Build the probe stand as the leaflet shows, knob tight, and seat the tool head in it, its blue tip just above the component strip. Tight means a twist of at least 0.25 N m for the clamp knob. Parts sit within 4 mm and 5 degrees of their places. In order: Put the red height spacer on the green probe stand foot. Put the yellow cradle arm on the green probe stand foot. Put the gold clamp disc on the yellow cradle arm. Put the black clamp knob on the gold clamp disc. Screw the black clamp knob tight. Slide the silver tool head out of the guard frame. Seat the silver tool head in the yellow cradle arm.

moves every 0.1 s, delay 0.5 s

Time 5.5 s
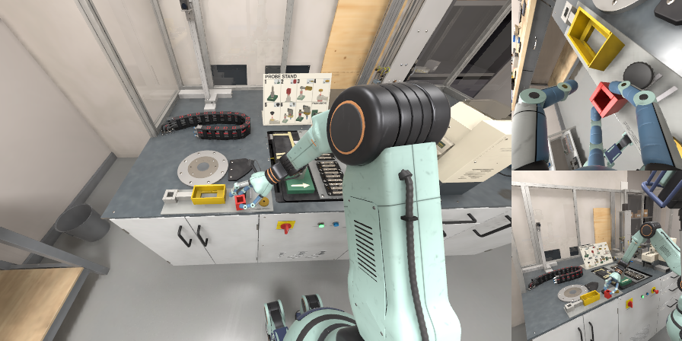C548 R485641344424564486563577512051t500460646i527514650m474514650e542532301

R499491500
R501481501
R508471502500503500500
R518464504500508500500
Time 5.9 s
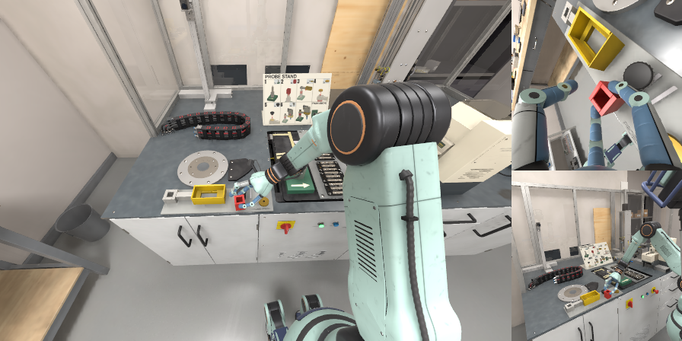C548 R485641344424564486563577512050t500460646i526514653m474513653e542532301

R530467507500513500500
R538474509500516500500
R542477511500518500500
R543477511500518500500
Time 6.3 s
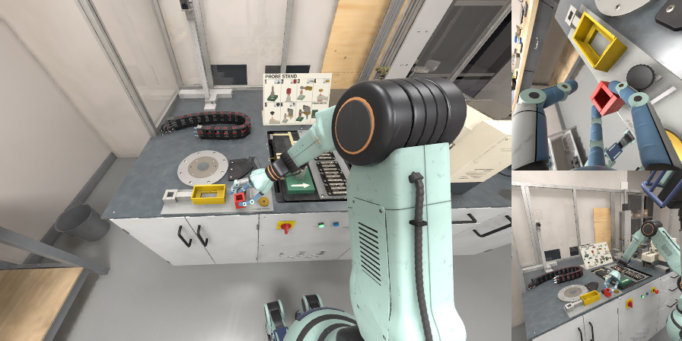C548 R486635344424564487563577512051t500460646i526515653m474514653e543530299

R543478510500518500500
R542478510499518500500
R543478511500519500500
R543478511500518499500
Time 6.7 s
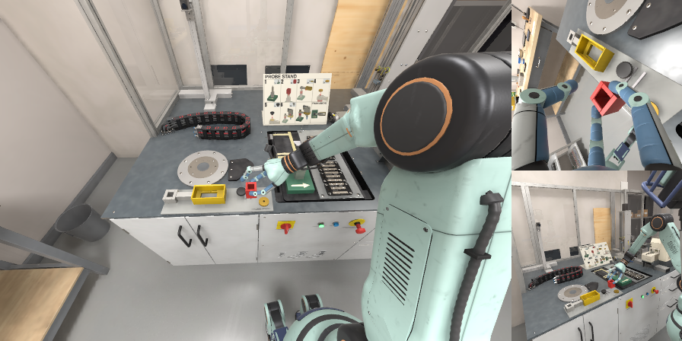C548 R500622348423564503564577499051t500460646i526515653m474514653e549521288

R542478510500518499500
R541478511500518500500
R541478511500519500500
R543478511500519499500
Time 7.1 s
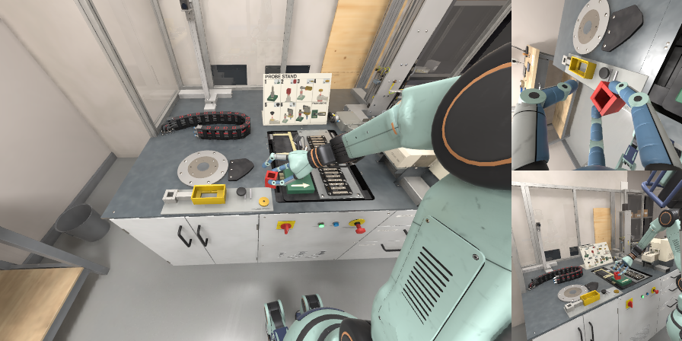C548 R518612353427564523561577481051t500460646i526515653m474514653e554515277

R543477511500519499500
R542477511500519499500
R542478511500519500500
R541479511500518500500
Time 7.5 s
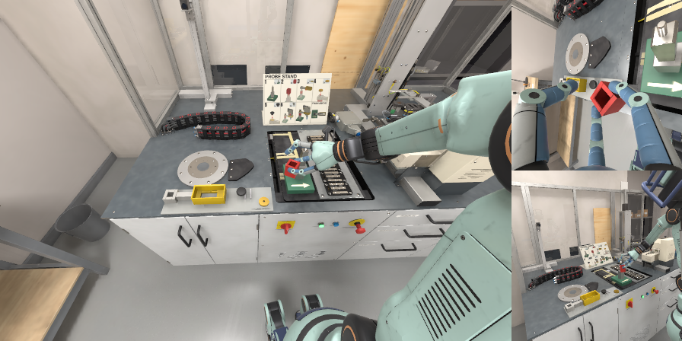C548 R537603358436564542553577465051t500460646i526515653m474514653e555511267

R541479512500518499500
R542479512500519499500
R544481512500519499500
R545484512500519500500
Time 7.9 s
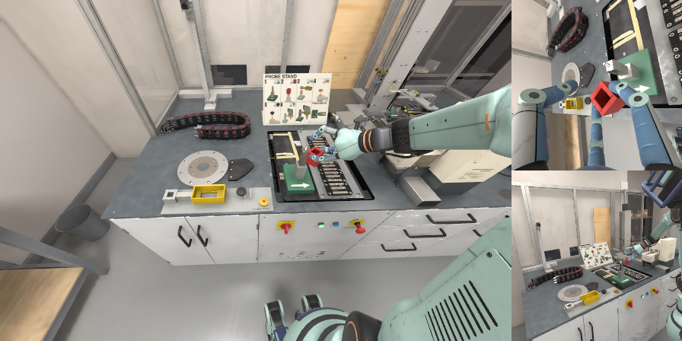C548 R556593363450564559542577451051t500460646i526515653m474514653e555509260

R542489512500517500500
R539494511500515499500
R530497508500511499500
R520499505500507499500
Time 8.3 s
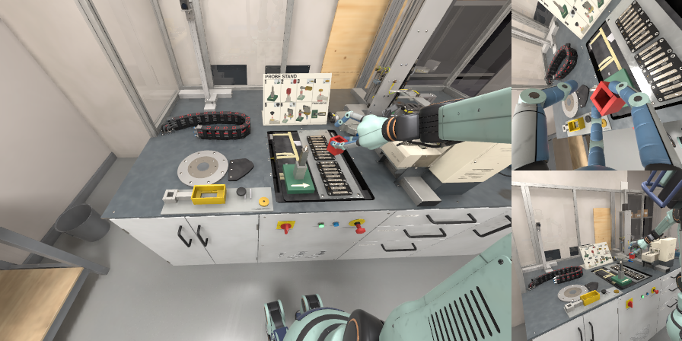C548 R575584368468564570527577442051t500460646i526515653m474514653e554509257

R510500503500504499500
hold
hold
hold
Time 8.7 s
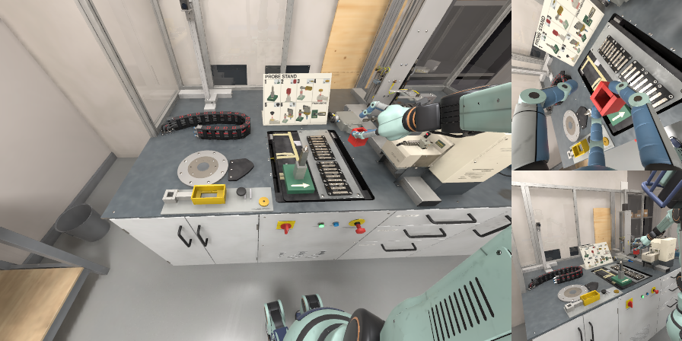C548 R593580373485564575512576437051t500460646i526515653m474515653e556509259

hold
B501503499
B502507498
B503512497
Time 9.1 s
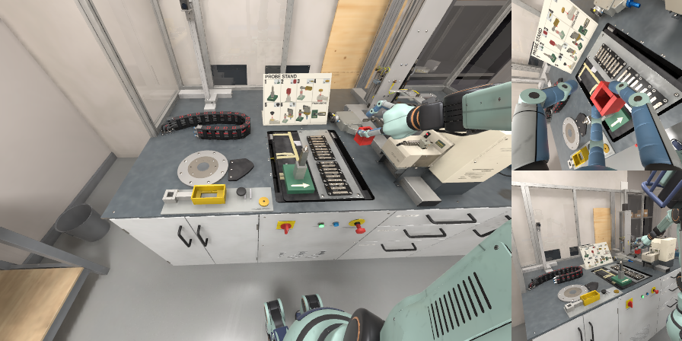C548 R597580374489565576510576436051t500460646i526515653m474514653e557510261

R498499500 B505517496
B506521495
B507525493
B508529492
B510532492
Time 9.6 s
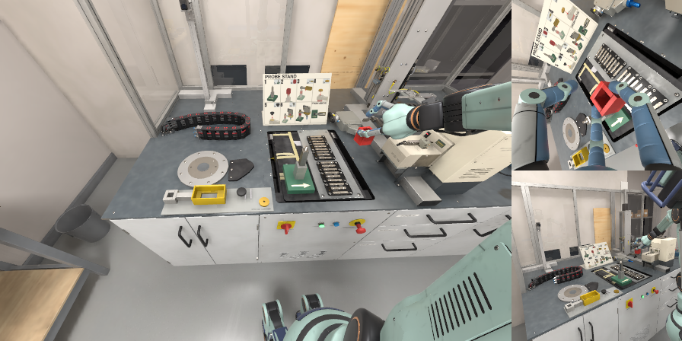C548 R597580374489564576510576436051t500460646i526515653m474515653e556510261

B510534491
B511536491
B511537490
B511537490
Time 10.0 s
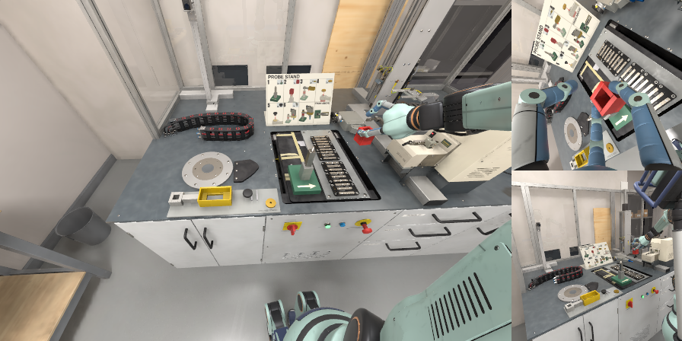C548 R597580374489565576510576436051t500460646i526515653m474515653e557510261

B510536490
B510535491
B510533492
B509531492
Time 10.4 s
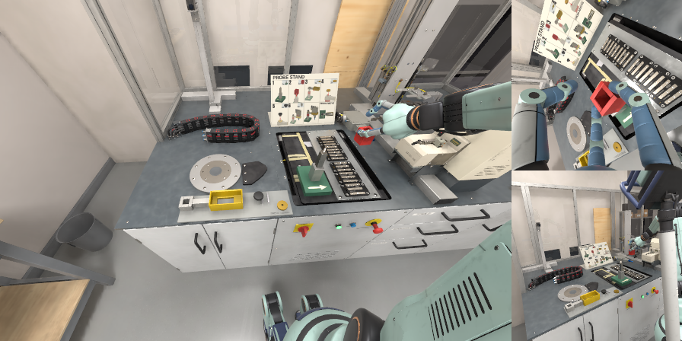C548 R597580374489565576510576436051t500460646i526515653m474515653e557510261

B508529492
B507525493
B506520495
B505516496
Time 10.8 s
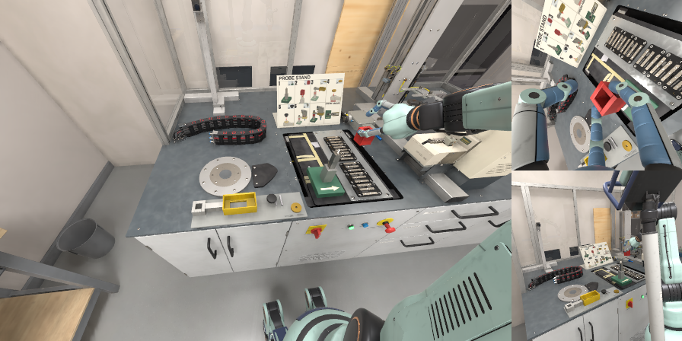C548 R597580374489565576510576436051t500460646i526515653m474514653e557510261

B503512497
B502507498
hold
hold
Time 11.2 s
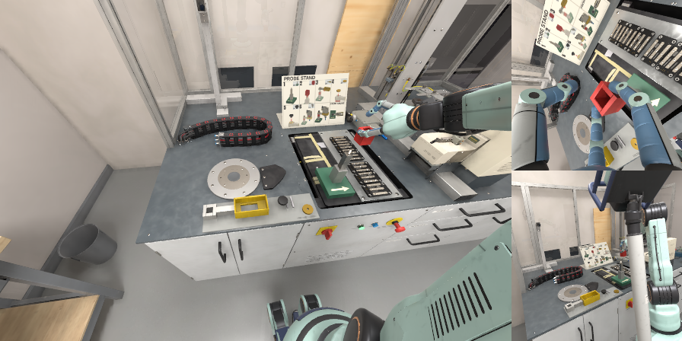C548 R597580374489565576510576436051t500460646i526515653m474514653e557510261

R503507501
R503513501
R502515501
R501513500
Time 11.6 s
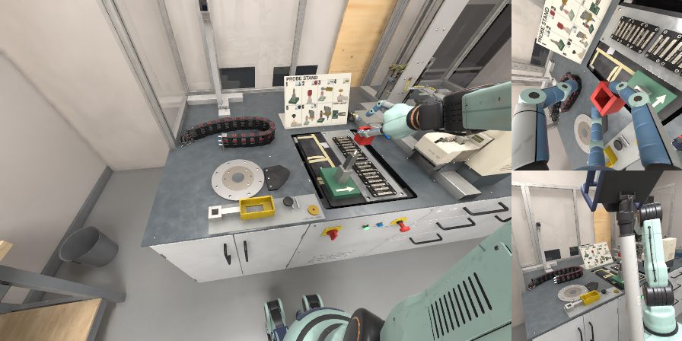C548 R597580374489565576510576436051t500460646i526515653m474514653e557510261

R501508500
hold
hold
hold
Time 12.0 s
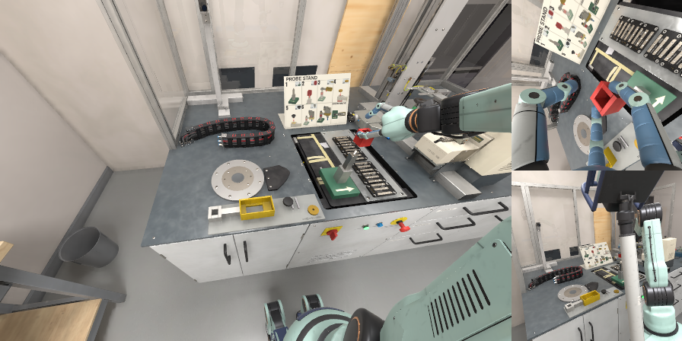C548 R597583374489565576510576436051t500460646i526515653m474514653e558510262

hold
hold
hold
R499501499
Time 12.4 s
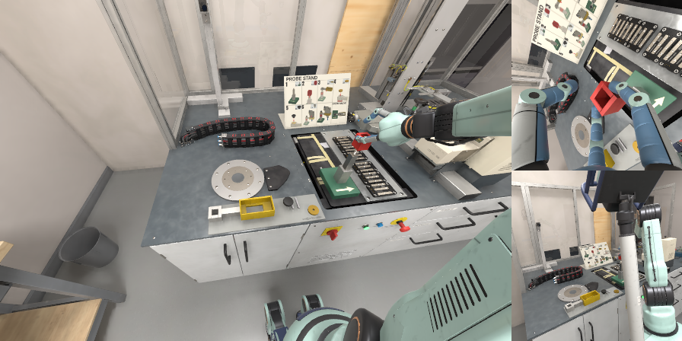C548 R598586375489564576510576436051t500460646i526515653m474515653e559511264

R499503499501501500500
R499505499502501501500
R500505499
R500505499502500500500
R499506499
R499506499501500500500
R499505499501500500500
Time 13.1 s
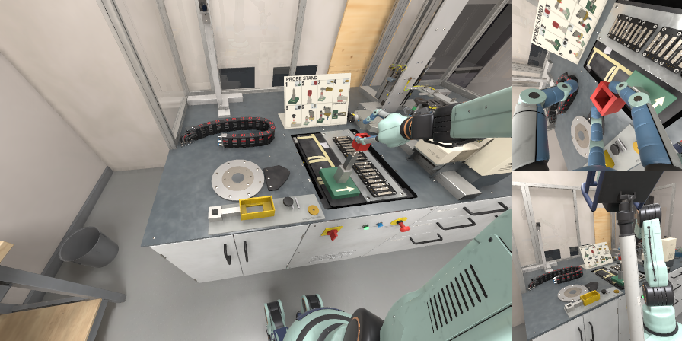C548 R598587374490564576509577437051t500460646i526515653m474514653e559510263

R499505499502500501500
R499506499
R500505499501501500500
R500505499501501500500
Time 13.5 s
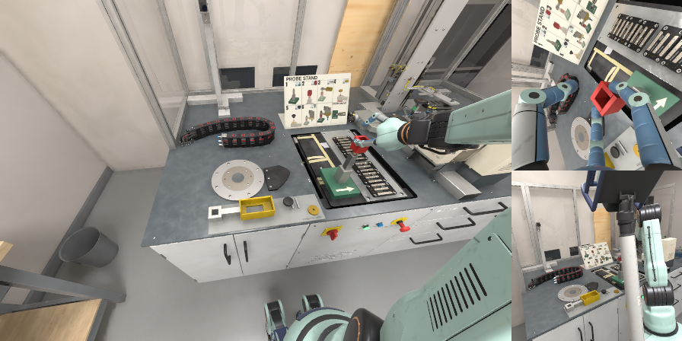C548 R597590374490562578509579439051t500460646i526515653m474515653e559511264

R499505499501500500500
R499506499
R500506500
R500505500
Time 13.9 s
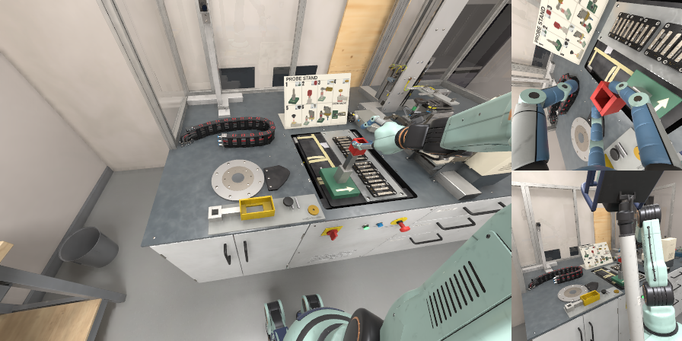C548 R597592374489560579508580440051t500460646i526515653m474515653e560511265

R500506500
R500506500
R500506500
R500505499
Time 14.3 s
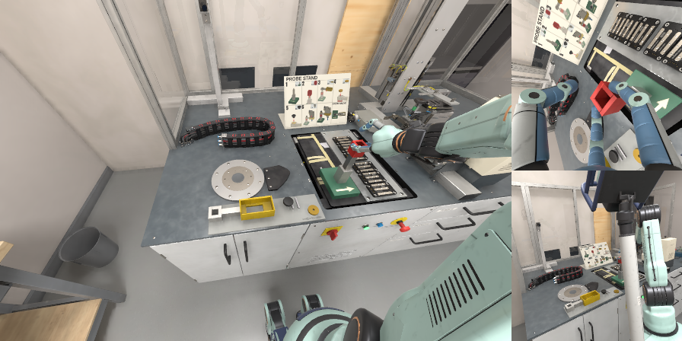C548 R597595374490559580508580441051t500460646i526515653m474515653e560511265

R500504499
hold
hold
R500501500
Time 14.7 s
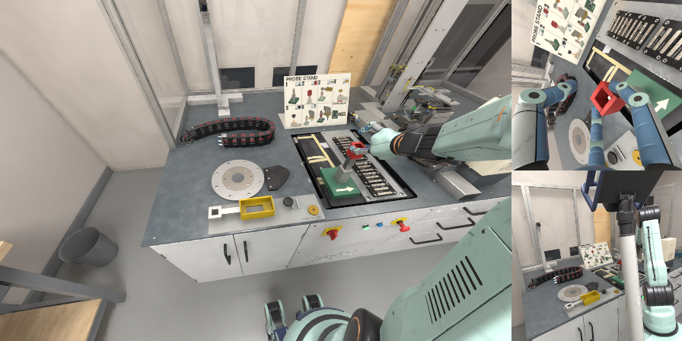C548 R597597374490559580508580441051t500460646i526515653m474514653e561512267

R500508500
R500517500
R500523500
R500524500
R500522499
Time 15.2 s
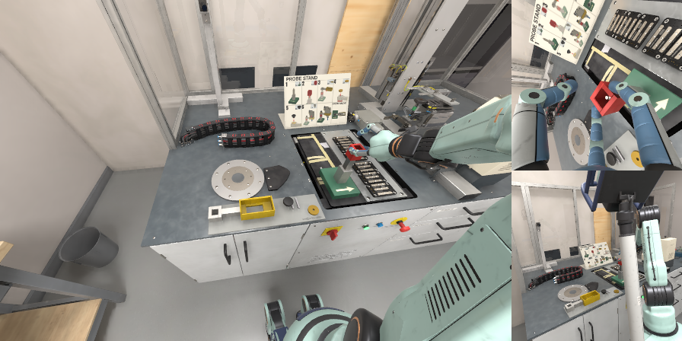C548 R597599374490559580508580441051t500460646i526515653m474515653e561512267

R500519500
R500515500
R500511499
R500506499
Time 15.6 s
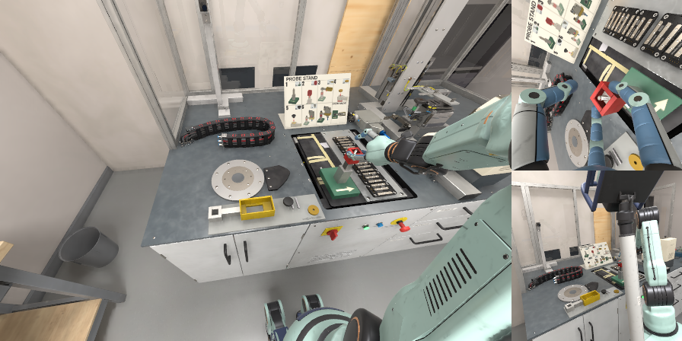C548 R597605374490559580508580441051t500460646i526515653m474515653e563513271

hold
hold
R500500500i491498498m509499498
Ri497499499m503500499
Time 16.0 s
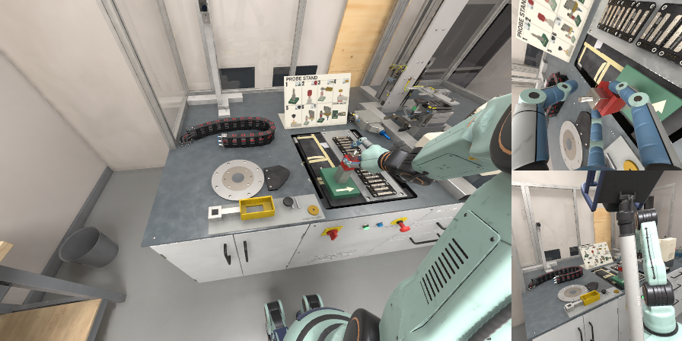C548 R597614374490559580508580441051t500460646i526515653m474515653e566516276

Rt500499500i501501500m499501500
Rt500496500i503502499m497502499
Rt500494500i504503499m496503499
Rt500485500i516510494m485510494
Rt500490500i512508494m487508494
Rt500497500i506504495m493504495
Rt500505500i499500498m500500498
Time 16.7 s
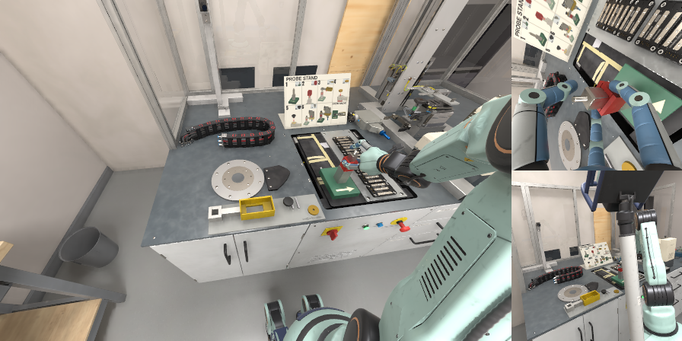C548 R597615374490559580508581441053t500459646i528515653m473515653e567516276

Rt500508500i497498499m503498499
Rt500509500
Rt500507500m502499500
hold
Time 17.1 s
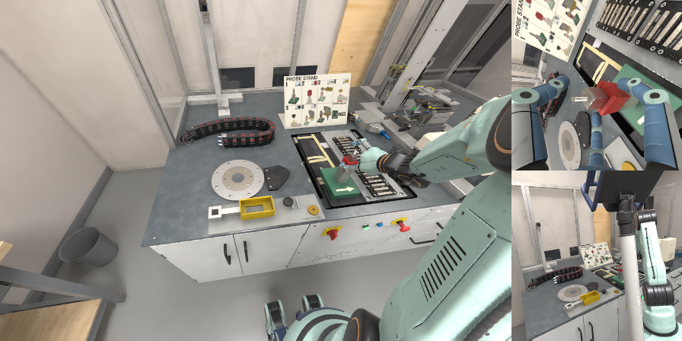C548 R597615374490559580508580441079t500447646i539522648m462522648e567516276

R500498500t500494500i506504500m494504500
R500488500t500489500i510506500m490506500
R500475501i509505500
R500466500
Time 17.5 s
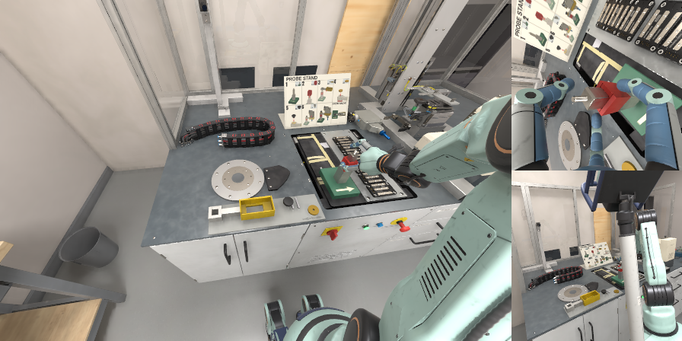C548 R597615374490559580508580441070t500456646i536521646m463521646e567516276

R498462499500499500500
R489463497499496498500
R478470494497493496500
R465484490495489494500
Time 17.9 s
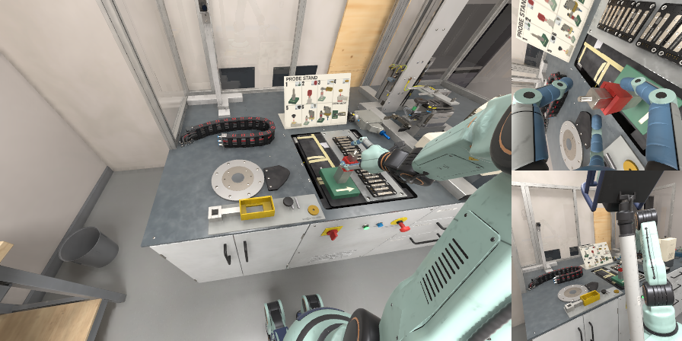C548 R597612374490559580508581441083t500450647i543525647m457525647e566515275

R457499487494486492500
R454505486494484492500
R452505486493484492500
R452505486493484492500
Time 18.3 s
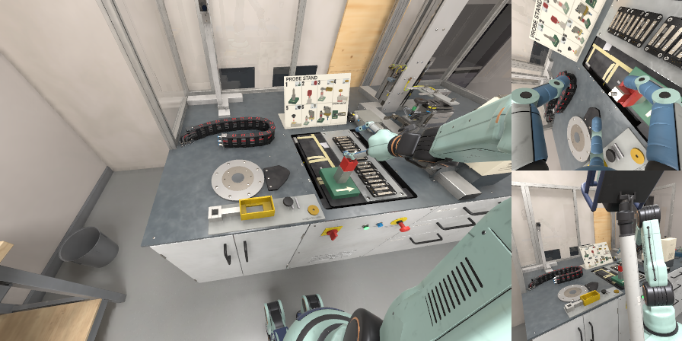C548 R593596373488560579512580441090t500447647i546526646m454527647e560511266

R451505486493484491500
R452505486493484492500
R453505486493485492500
R452506486493484492500
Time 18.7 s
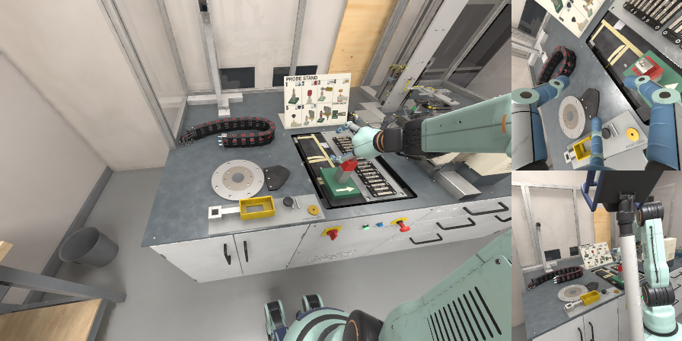C548 R575595367480569570533572439090t500447646i546526646m454527647e554509258

R452507486493484492500
R452510486493485492500
R451513486493484492500
R452516486493484492500
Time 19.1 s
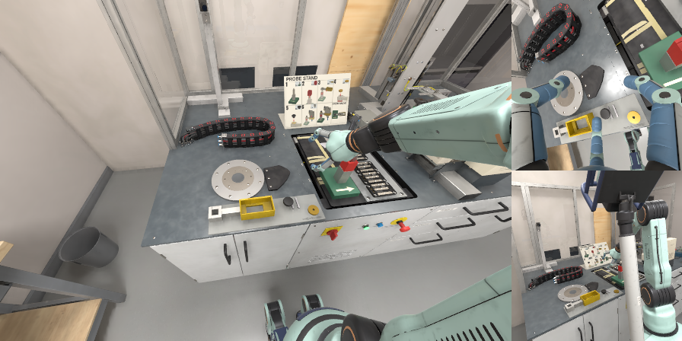C548 R554598360476578557556560442090t500447646i546526646m454527647e551508252

R453518486493485492500
R452521486493485492500
R452524486494485492500
R452524486494485492500
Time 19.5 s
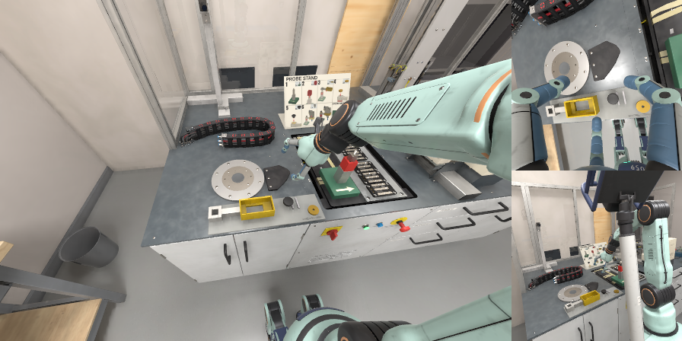C548 R533602354475587543575545452090t500447646i546526646m454527647e551508250

R453524486493485493500
R454524486493485493500
R453524486493485492500
R453524486494485492500
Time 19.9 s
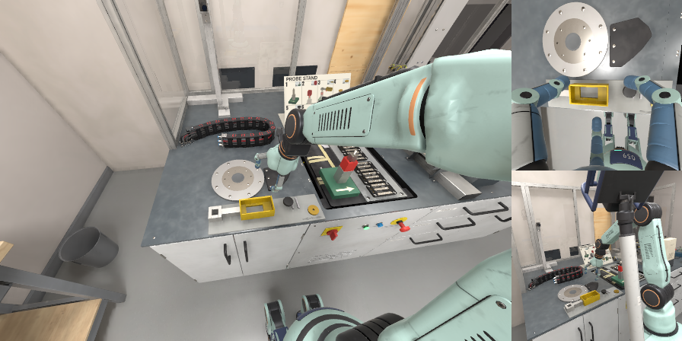C548 R512611347479593529589530467090t500447646i546526646m454527647e550509257

R453524486494485493500
R457522487494487494500
R462520488494488494500
R471516491496490495500
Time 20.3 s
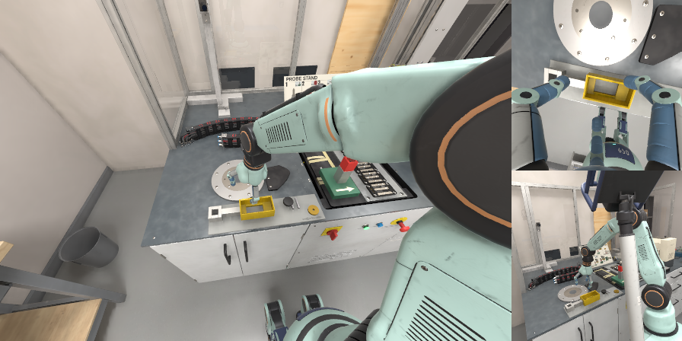C548 R492621341486598516598516486090t500447646i546526646m454527647e541513269

R479511494497493497500
R489505497
hold
R500500500
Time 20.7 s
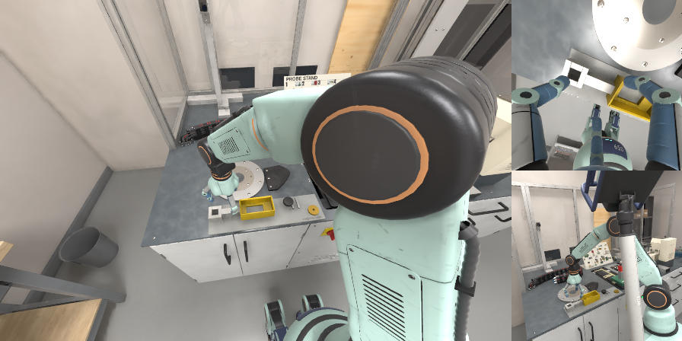C548 R473631335496600505600504506090t500447646i546526646m454527647e527521279

hold
hold
hold
hold
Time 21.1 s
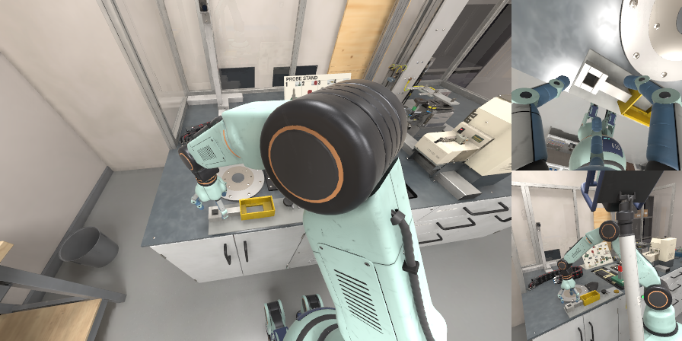C548 R465635332500600501599500514090t500447646i546526646m454527647e519526283

R500511500
R500523500
R501528501
R501525501
R501521500500499500500
R500515499
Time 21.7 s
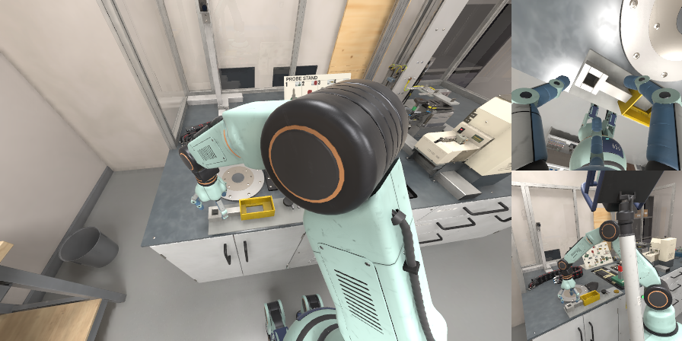C548 R465635332500600501599500514090t500447646i546526646m454527647e519526283

R500508499
hold
R500500500
hold
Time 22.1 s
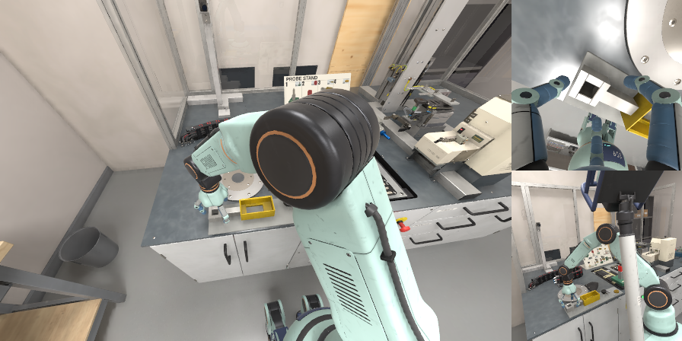C548 R466646333500600500599500514090t500447646i546526646m454527647e515530287

Rt500505500i495497500m504497500
hold
Rt500505500m504497500
Rt500505500i496498500m504498500
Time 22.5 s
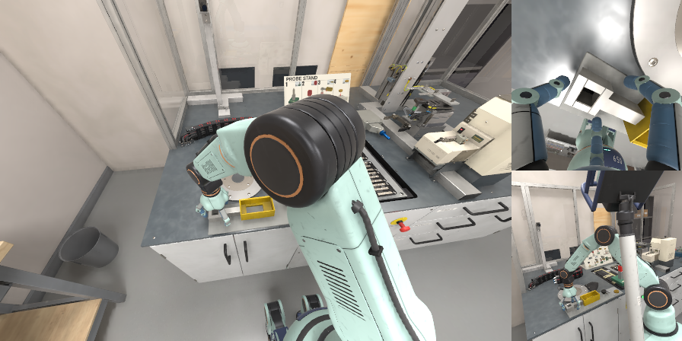C548 R465650332500600500599500515090t500447646i546526646m454527647e514532288

Rt500505500i496498500m504498500
Rt500500501i496498500m504498500
Rt500499500i496498500m504498500
Ri496497500m504498500
Ri496497500m504498500
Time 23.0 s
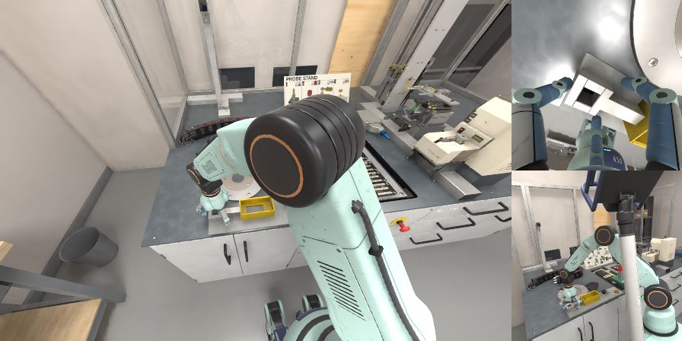C548 R465650332500600500599500515080t500452647i541524646m458524647e514532288

Ri496497500m504497500
Ri496498500m504497500
Ri496498500m504497500
Ri496498500m505498500
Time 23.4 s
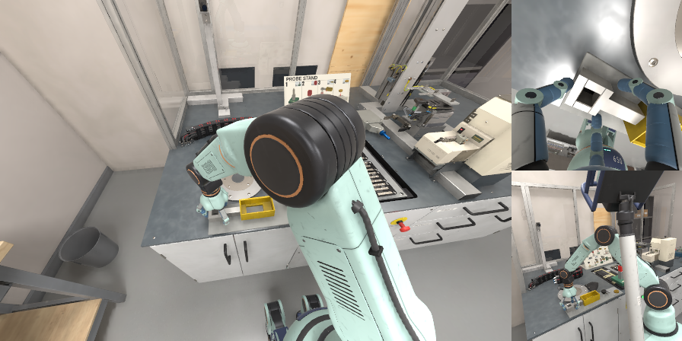C548 R465650332500600500599500515073t500453647i537521647m463522647e514532288

Ri496498500m505498500
Ri496498500m505498500
Ri496498500m504497500
Ri501500500m504497500
